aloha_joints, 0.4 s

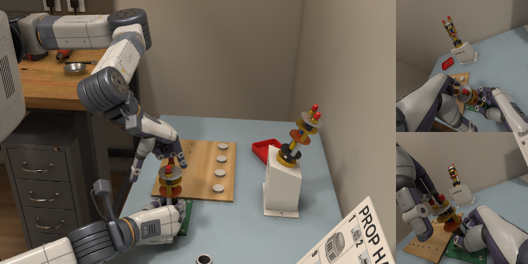R joints 14 44 -29 107 87 -25 28, 537 -107 864, 5 93 -36, 99 -1 12, 7, tips 22 32 124, 17 64 125, 7 44 73, -10 40 64, -22 40 58. L joints 97 -7 -93 82 67 -106 120, 518 -109 955, -3 -2 -100, -82 -57 4, 71, tips 15 12 123, 15 -104 124, 6 -44 75, -10 -40 66, -22 -39 59. Torso joints 629. Base. Camera 677 -840 1475, -9 86 -50, 99 11 1
[1.684, -0.114, -1.626, 1.433, 1.173, -1.844, 2.090, 0.74, 0.015, 0.012, 0.123, 0.015, -0.104, 0.124, 0.006, -0.044, 0.075, -0.010, -0.040, 0.066, -0.022, -0.039, 0.059, 0.252, 0.761, -0.506, 1.861, 1.524, -0.432, 0.489, 0.07, 0.022, 0.032, 0.124, 0.017, 0.064, 0.125, 0.007, 0.044, 0.073, -0.010, 0.040, 0.064, -0.022, 0.040, 0.058, 0.629, 0.000, 0.000, 0.000]

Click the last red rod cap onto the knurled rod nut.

[1.697, -0.109, -1.601, 1.422, 1.191, -1.852, 2.067, 0.55, 0.015, -0.005, 0.124, 0.015, -0.092, 0.125, 0.006, -0.044, 0.074, -0.010, -0.040, 0.065, -0.021, -0.039, 0.059, 0.252, 0.757, -0.519, 1.843, 1.514, -0.444, 0.489, 0.10, 0.015, 0.030, 0.124, 0.015, 0.063, 0.125, 0.007, 0.044, 0.073, -0.010, 0.040, 0.064, -0.021, 0.040, 0.057, 0.628, 0.000, 0.000, 0.000]
